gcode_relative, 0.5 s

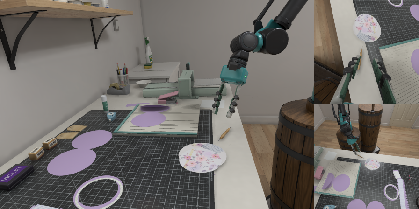R 358 489 88, -9 51 -86, 95 30 8, 40. Camera -149 1057 395, 81 -48 -34, -53 -84 -9

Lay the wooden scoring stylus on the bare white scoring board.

G91 G1 X-16.1 Y-1.8 Z-34.7 A0.8 B3.9 C2.3 S40.2
